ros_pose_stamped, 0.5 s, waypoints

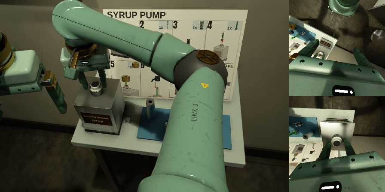R 526 -122 187, 0 0 -100, 0 100 0, 40. L 347 -39 337, 0 0 -100, 0 100 0, 110. Camera 75 -244 696, 61 -2 -79, -10 -99 -6
right_pose: {position: {x: 0.5259, y: -0.1221, z: 0.1870}, orientation: {x: 0.000, y: -1.000, z: -0.002, w: 0.000}}
right_gripper: {position: 0.0404}
left_pose: {position: {x: 0.3467, y: -0.0387, z: 0.3370}, orientation: {x: 0.000, y: -1.000, z: 0.000, w: 0.001}}
left_gripper: {position: 0.1100}

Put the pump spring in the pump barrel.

right_pose: {position: {x: 0.5189, y: -0.1415, z: 0.2220}, orientation: {x: 0.001, y: -1.000, z: -0.003, w: 0.002}}
left_pose: {position: {x: 0.3463, y: -0.0391, z: 0.3370}, orientation: {x: 0.000, y: -1.000, z: 0.000, w: 0.000}}
